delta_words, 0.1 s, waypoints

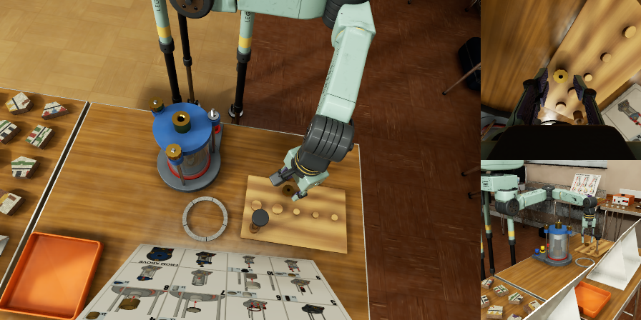R 182 641 232, 0 100 0, 43 0 -90, 46. Base. Camera 1457, 7 90 42, 100 -8 0

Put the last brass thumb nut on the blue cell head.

R left 1 down 10 tipaway 0 close 4 B500500500
